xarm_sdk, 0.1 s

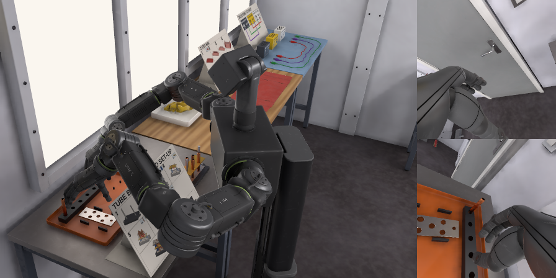R 545 -356 1010, -1 1 -100, 89 45 -1, 23, tips 13 22 104, 20 57 105, 5 57 105, -8 34 56, -17 33 50. L 494 165 1297, 0 0 -100, -100 0 0, 81, tips 13 10 103, 18 -89 104, 3 -90 105, -11 -90 102, -24 -88 86. Base. Camera 322 1102 2071, -13 -84 -53, -99 12 4
right.set_servo_cartesian([545.4, -355.9, 1010.2, -179.6, -0.6, 116.6])
right.set_gripper_position(238)
right.move_thumb(12.8, 21.8, 104.1)
right.move_index(20.3, 56.9, 105.4)
right.move_middle(5.3, 57.0, 104.9)
right.move_ring(-8.2, 34.0, 55.5)
right.move_little(-17.5, 33.1, 49.9)
left.set_servo_cartesian([493.7, 165.1, 1297.0, 179.9, 0.1, -90.0])
left.set_gripper_position(850)
left.move_thumb(12.7, 10.4, 103.3)
left.move_index(17.7, -89.1, 104.2)
left.move_middle(3.3, -89.6, 105.2)
left.move_ring(-10.5, -90.1, 102.1)
left.move_little(-23.7, -87.9, 85.7)
base.move(0.0, 0.0, 0.0)

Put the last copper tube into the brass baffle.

right.set_servo_cartesian([594.8, -303.4, 1004.2, -179.8, -0.2, 117.4])
right.set_gripper_position(252)
right.move_thumb(13.0, 21.6, 104.1)
right.move_index(20.3, 57.7, 105.4)
right.move_middle(5.3, 58.0, 104.9)
right.move_ring(-8.3, 34.0, 55.7)
right.move_little(-17.3, 33.1, 49.9)
left.set_servo_cartesian([493.6, 165.2, 1296.9, 179.9, 0.0, -90.0])
base.move(0.2, 0.0, 0.0)
